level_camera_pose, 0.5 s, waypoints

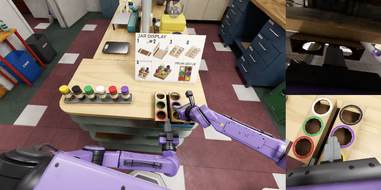R 179 605 352, -31 74 60, 89 0 46, 0. L 131 641 291, 5 -1 100, -100 -2 5, 1. Base. Camera 659, 0 81 59, 100 0 0
R545651338469574560589500546000 L533660323505499600400498505001 B500500500

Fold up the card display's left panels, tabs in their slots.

R527651349470574560589500546000 L514661334505500600400500505000
